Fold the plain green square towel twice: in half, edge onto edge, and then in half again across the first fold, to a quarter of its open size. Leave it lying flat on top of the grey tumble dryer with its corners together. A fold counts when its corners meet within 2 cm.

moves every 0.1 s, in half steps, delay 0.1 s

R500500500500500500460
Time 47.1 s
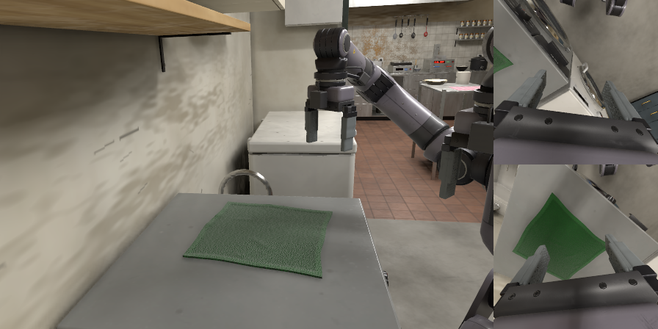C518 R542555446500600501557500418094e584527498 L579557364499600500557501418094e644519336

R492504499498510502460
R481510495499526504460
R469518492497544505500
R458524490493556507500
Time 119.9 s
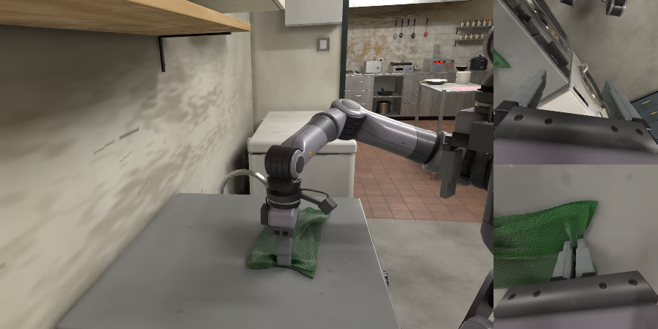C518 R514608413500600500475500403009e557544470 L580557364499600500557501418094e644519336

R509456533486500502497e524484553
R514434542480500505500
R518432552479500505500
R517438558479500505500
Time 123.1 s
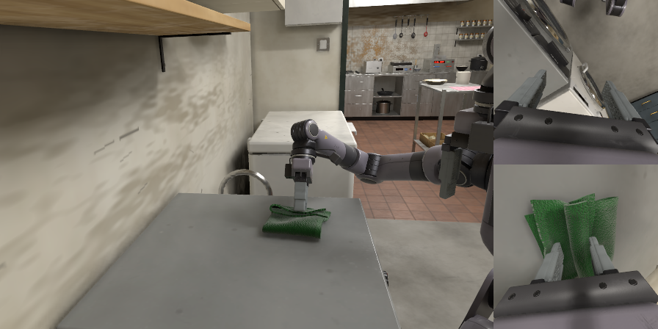C518 R529603463488586451478450416045e592593515 L580557364499600500557501418094e644519336

hold
hold
R500500502
R501488508
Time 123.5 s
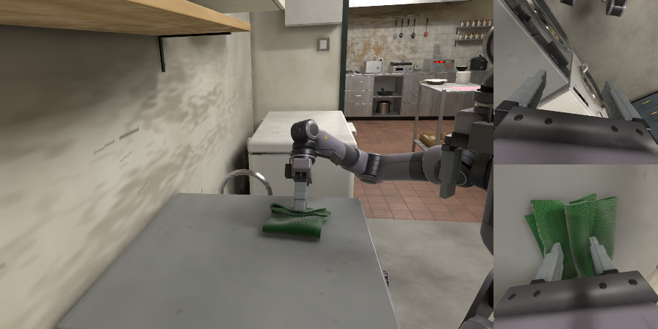C518 R529603463488586451478450416045e592593515 L580557364499600500557501418094e644519336

R504470514502500500500
R516444512507502505500
R529424506516504510500
R542422496522506515500
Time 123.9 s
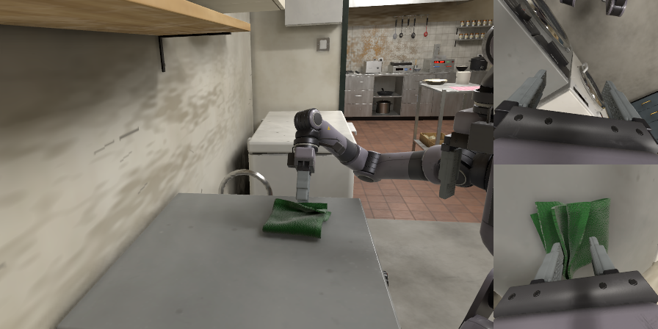C518 R533592465484589456479454414046e590590515 L580557364499600500557501418094e644519336

R547428489527506516500
R544442494524506515500e488464504
R540454498522506515500e497458507
R536464499518504514500e508454511
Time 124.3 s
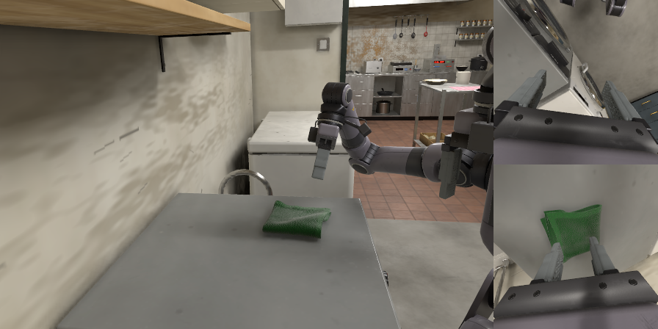C518 R542579464471592475479468408046e588582516 L580557364499600500557501418094e644519336

R532470499516504510500e514456516
R524478499513502506500e510460511
R512488498507500503500
hold
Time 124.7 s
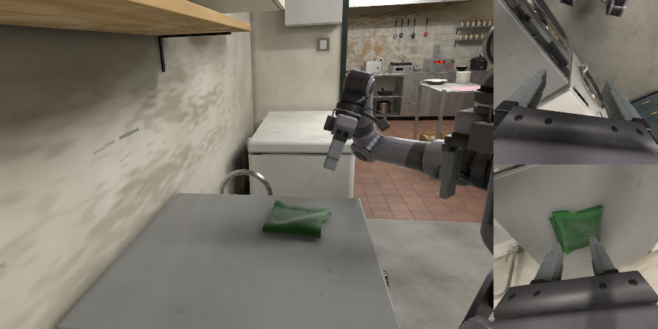C518 R547574463465592484479475405046e590574518 L580557364499600500557501418094e644519336

hold
hold
R502514502503502493494
R507528503506502485500e505492503
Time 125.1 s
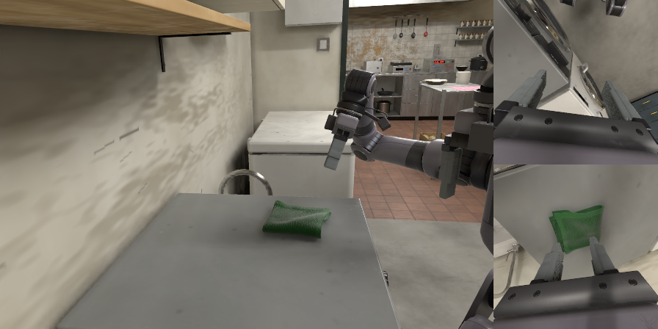C518 R547574464465592484479475405046e590574518 L580557364499600500557501418094e644519336

R508540503509504478500e507486505
R508548501510504474500
R508556501510504472500
R510562503510506472494
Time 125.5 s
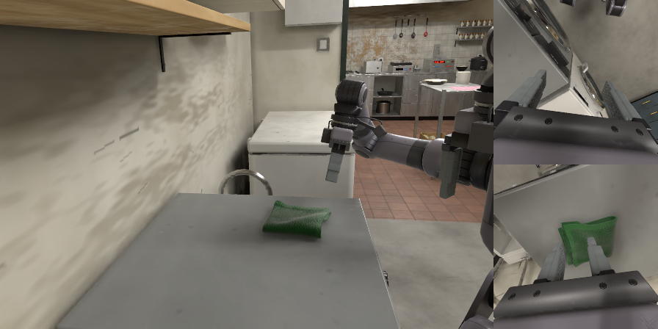C518 R549585464484598492472488405040e590572518 L579557364499600500557501418094e644519336

R510564503511506476500
R508564501510504482494e500512498
R506556501506502487500e502516500
R504542499503500492494e502516500
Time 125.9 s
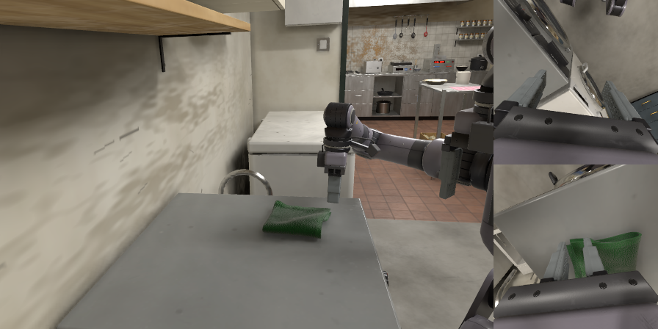C518 R551599465499600499468499405028e590574518 L579557364499600500557501418094e644519336

R502522500
R500508500500500500494
hold
R500500500500500500494
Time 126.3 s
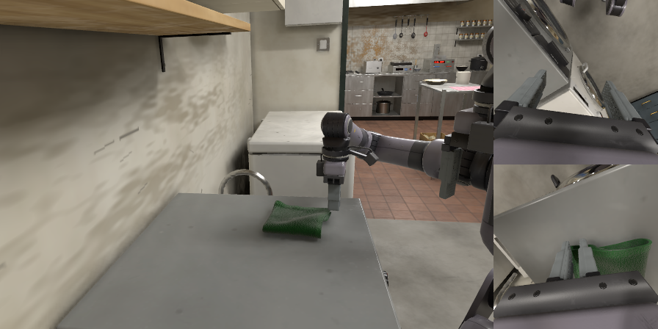C518 R552602464500600499468500405016e591575518 L580557364499600500557501418094e644519336

hold
R500498500500500500497
hold
R500504500500500500497
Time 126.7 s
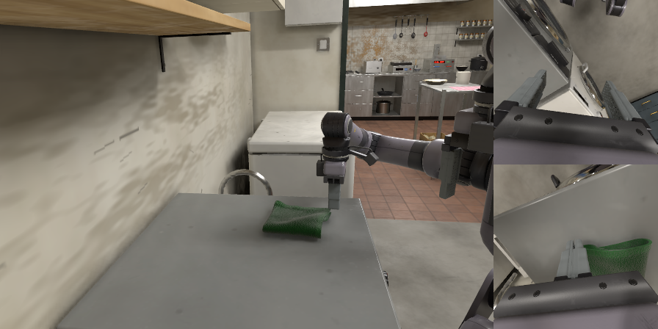C518 R552602464500600500468500405002e590575518 L579557364499600500557501418094e644519336

R500516500
R498526500
R498528500
R500522500
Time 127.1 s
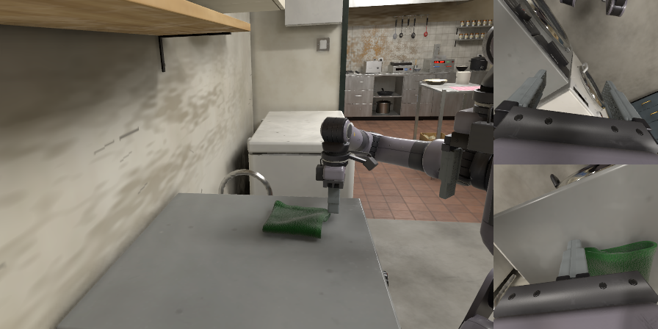C518 R551606465500600500468500405000e592576519 L579557364499600500557501418094e644519336

R500512500
hold
hold
hold
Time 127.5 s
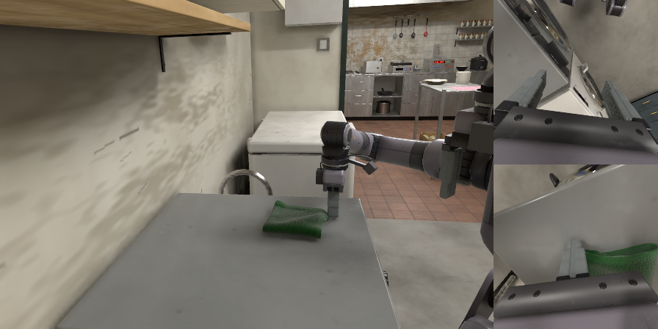C518 R551607464500600500469500405000e592577519 L580557364499600500557501418094e644519336

R500502500
hold
hold
hold
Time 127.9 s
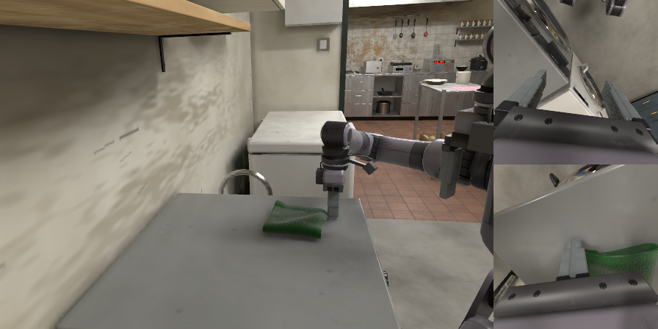C518 R551607464500600500469500405000e592577519 L580557364499600500557501418094e644519336

R500502502
R501502504
R501502508
R502502512
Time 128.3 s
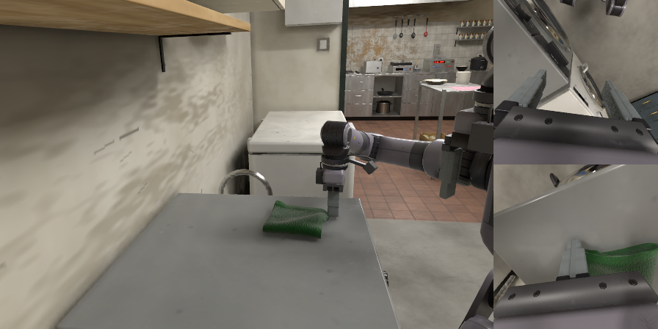C518 R551607465500600499469500405000e593577519 L580557364499600500557501418094e644519336

R502502512
R502502512
R502502512
R503502510
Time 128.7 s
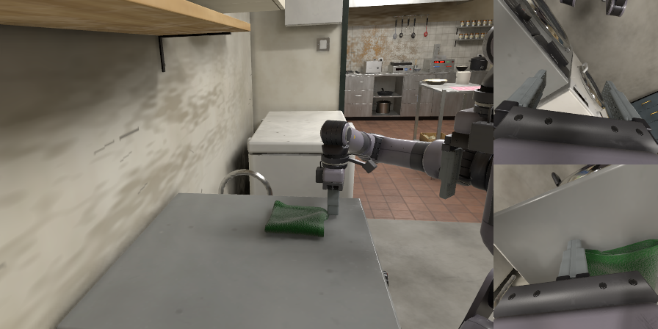C518 R552607467500600499469500405000e594578520 L580557364499600500557501418094e644519336

hold
R500500502
hold
hold
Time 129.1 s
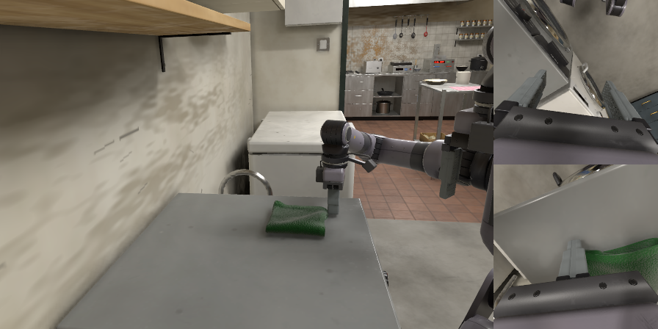C518 R552607468500600500468500405000e595578520 L580557364499600500557501418094e644519336

R500482500500500500540
R498462502
R487454506
R479456509e481472493
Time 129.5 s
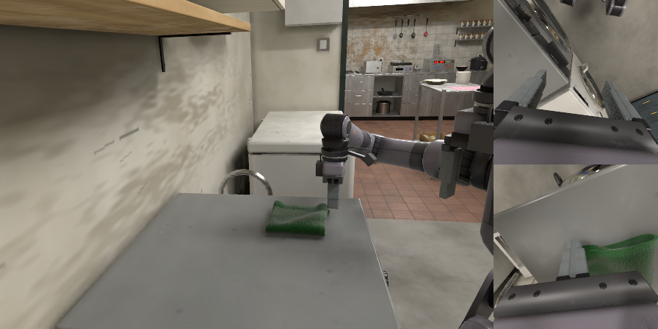C518 R551601469500600499468499405000e592577519 L580557364499600500557501418094e644519336

R481472507e490474497
R490490501
hold
hold
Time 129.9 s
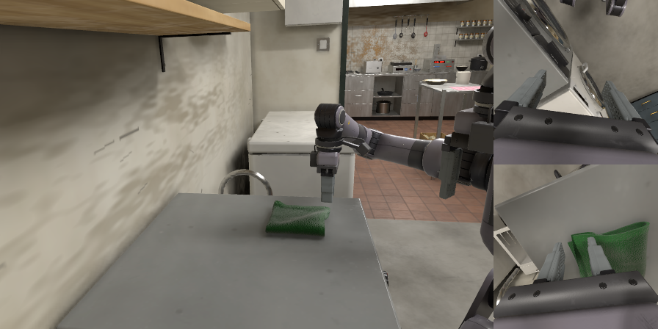C518 R548597469500600499469500405040e591574518 L579557364499600500557501418094e644519336

hold
R500502500501518504494
R500502500501536508500
R502500500499552510500e504516499
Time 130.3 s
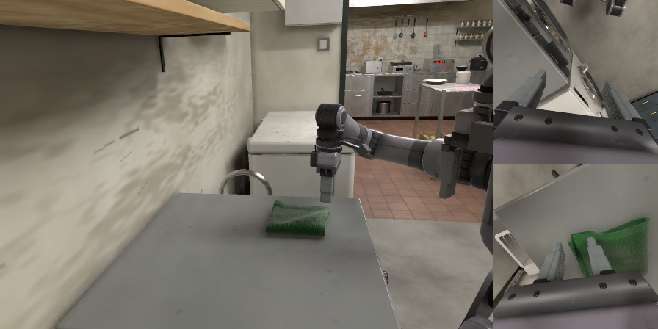C518 R548597469498600500460499408040e591574519 L579557364499600500557501418094e644519336

R500500500498562512500
R500502498496566513500
R500504498494566513494e511518504
R500504498492566513500
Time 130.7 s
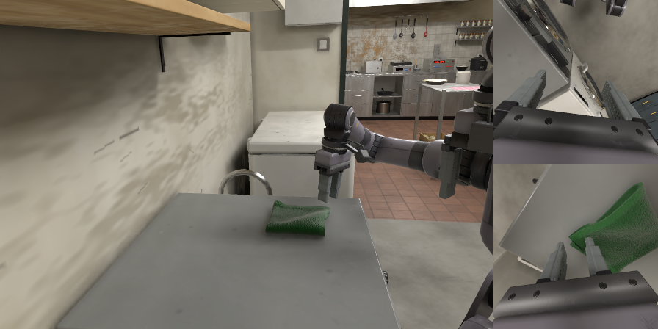C518 R548598469487599501420490441028e593578519 L580557364499600500557501418094e644519336

R500504498492564513500e508522503
R502506498490564514500
R500506498488566514500
R500504500486562512500
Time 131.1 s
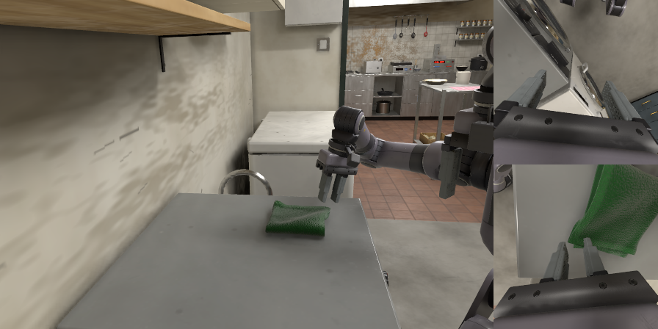C518 R549598469479598502404479480028e595581519 L579557364499600500557501418094e644519336

R500504500486554512500
R500504500489544510500
R500504498491534507500
R500502498495520505500
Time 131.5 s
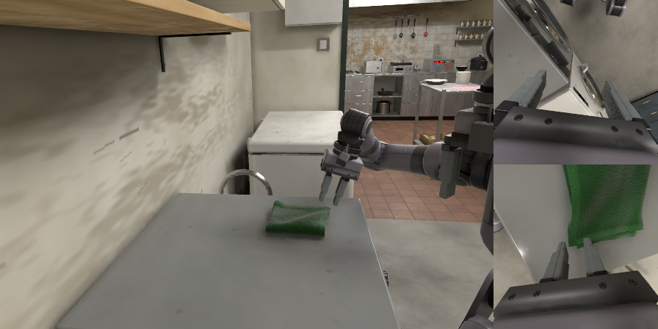C518 R548599469471596502406471519028e597584520 L580557364499600500557501418094e644519336

hold
hold
R500502500
R500512500
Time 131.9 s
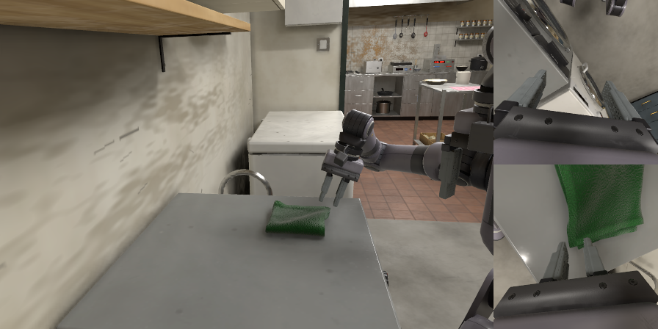C518 R548600469470595503408470525028e597584520 L579557364499600500557501418094e644519336

R500524500
R500530500
R500528500
R500520500
